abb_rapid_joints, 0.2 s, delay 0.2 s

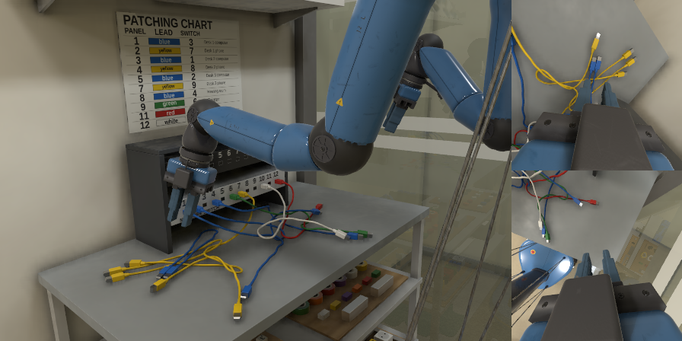R joints 33 -7 137 17 -111 -61, 385 -340 267, 39 7 -92, 56 -81 17, 24. L joints 0 13 88 -13 -89 115, 563 269 132, 20 23 -95, 87 41 28, 24. Torso joints 800. Base. Camera -140 761 437, 67 -70 -24, -73 -69 -4
T_ROB_R: MoveAbsJ [32.7,-7.2,136.6,16.9,-111.2,-60.8], vmax, fine, tool0;
T_ROB_R: g_MoveTo 23.6;
T_ROB_L: MoveAbsJ [0.2,13.3,87.7,-13.4,-89.2,115.0], vmax, fine, tool0;
T_ROB_L: g_MoveTo 23.6;
Set_torso [799.9];
Set_base [0.0,0.0,0.0];

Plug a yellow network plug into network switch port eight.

T_ROB_R: MoveAbsJ [32.9,-7.3,136.6,16.9,-111.2,-61.0], vmax, fine, tool0;
T_ROB_L: MoveAbsJ [6.2,25.3,62.4,-4.7,-88.7,107.3], vmax, fine, tool0;
Set_base [0.1,0.0,0.0];
